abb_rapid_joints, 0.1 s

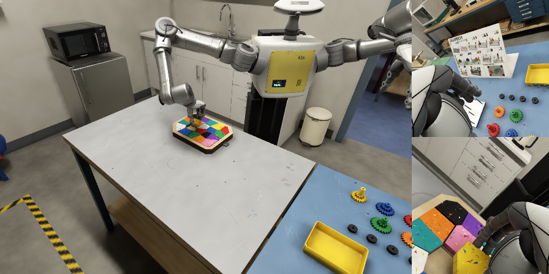R joints 79 121 -119 119 -62 80 33, 194 -476 929, -1 2 -100, -80 60 2, 40, tips 14 22 134, 26 78 135, 7 78 135, -11 47 60. L joints 103 61 -68 118 81 -89 80, 615 117 1240, 0 0 -100, -100 0 0, 104, tips 9 10 133, 25 -112 135, 7 -113 135, -11 -113 131. Torso joints 705. Base. Camera 1199 -511 1543, -81 7 -58, 9 100 0
T_ROB_R: MoveAbsJ [79.1,121.2,-119.1,119.5,-61.7,80.2,33.3], vmax, fine, tool0;
T_ROB_R: g_MoveTo 40.0;
T_ROB_R: Set_thumb [13.9,22.0,133.9];
T_ROB_R: Set_index [25.7,78.4,135.2];
T_ROB_R: Set_middle [6.7,77.9,135.1];
T_ROB_R: Set_ring [-10.8,46.9,60.2];
T_ROB_L: MoveAbsJ [102.9,61.5,-68.1,118.5,80.6,-88.6,80.3], vmax, fine, tool0;
T_ROB_L: g_MoveTo 103.7;
T_ROB_L: Set_thumb [8.8,9.9,133.1];
T_ROB_L: Set_index [24.9,-112.4,134.9];
T_ROB_L: Set_middle [6.5,-112.6,135.3];
T_ROB_L: Set_ring [-11.3,-113.2,131.3];
Set_torso [704.8];
Set_base [0.0,0.0,0.0];

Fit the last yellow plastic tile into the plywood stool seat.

T_ROB_R: MoveAbsJ [78.6,123.9,-122.8,115.7,-59.9,77.9,31.7], vmax, fine, tool0;
T_ROB_R: g_MoveTo 25.3;
T_ROB_R: Set_thumb [13.9,37.0,130.9];
T_ROB_R: Set_index [25.3,71.1,133.5];
T_ROB_R: Set_middle [7.0,70.8,133.3];
T_ROB_R: Set_ring [-10.8,47.0,60.2];
T_ROB_L: MoveAbsJ [102.9,61.4,-68.2,118.2,80.4,-88.5,80.2], vmax, fine, tool0;
